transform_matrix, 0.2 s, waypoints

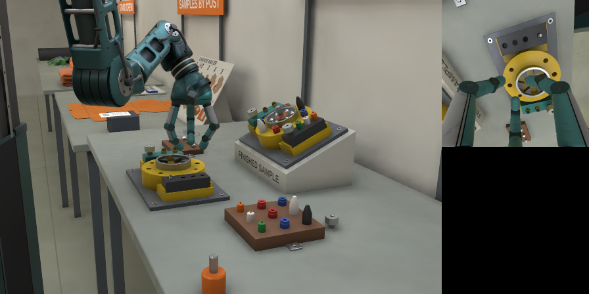R 246 274 111, -1 1 -100, -90 44 1, 42, tips 0 -29 152, 26 15 152, -26 15 153. Base. Camera 294 -811 400, 2 96 -27, 100 -2 0
matrix: -0.438 -0.899 -0.011 0.246 -0.899 0.438 0.005 0.274 0.000 0.012 -1.000 0.111; gripper: 0.042; thumb: 0.000 -0.029 0.152; index: 0.026 0.015 0.152; middle: -0.026 0.015 0.153
base: 0.000 0.000 0.000

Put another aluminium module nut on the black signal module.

matrix: -0.608 -0.794 -0.001 0.289 -0.794 0.608 -0.002 0.239 0.003 0.000 -1.000 0.108; index: 0.026 0.014 0.153; middle: -0.026 0.015 0.152
